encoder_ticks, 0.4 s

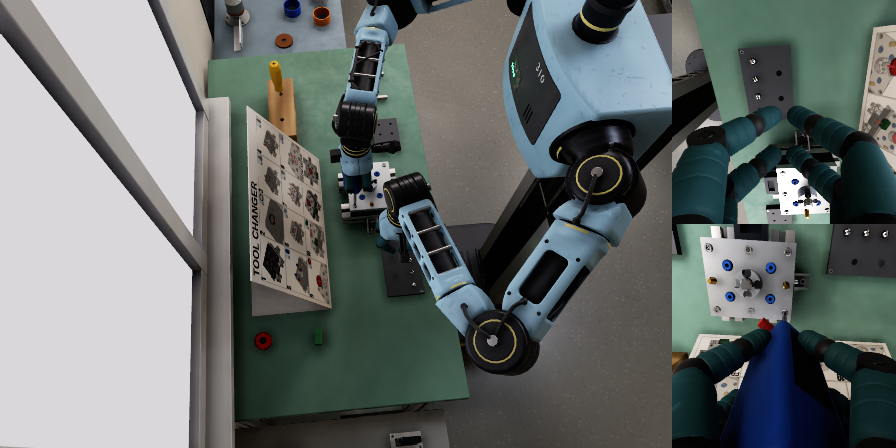R joints 63 17 -82 95 63 -92 -18, 418 -1 1060, 1 -1 -100, -7 100 -1, 18, tips 20 -16 129, 19 18 130, -19 17 130, -19 -17 130. L joints 56 50 -85 125 -120 85 71, 341 147 1033, 0 0 -100, 100 -7 0, 3, tips 19 10 131, 19 -10 131, -19 -9 131, -19 10 131. Torso joints 917. Base. Camera 482 577 2106, -1 -41 -91, -100 8 -2
2762,2239,1116,3127,2770,1000,1840,18,20,-16,129,19,18,130,-19,17,130,-19,-17,130,2683,2623,1080,3467,679,3014,2855,3,19,10,131,19,-10,131,-19,-9,131,-19,10,131,917,0,0,2048

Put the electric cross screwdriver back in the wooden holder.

2770,2240,1124,3136,2777,988,1848,3,18,9,116,19,-21,105,-19,-21,105,-17,22,104,2682,2623,1080,3467,678,3014,2855,3,19,10,130,19,-9,131,-19,-9,131,-19,10,131,918,0,0,2048
